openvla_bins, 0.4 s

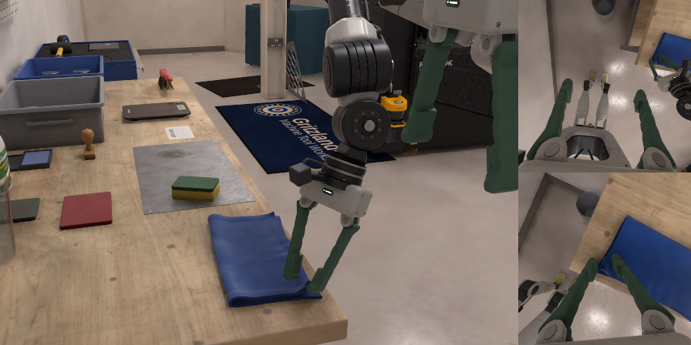R 71 161 816, -32 94 13, -75 -33 58, 30. L 190 -19 512, 1 93 37, -27 -36 89, 124. Camera 490, -1 -93 -37

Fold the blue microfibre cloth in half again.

131 123 122 132 128 133 72 128 128 128 128 128 128 255
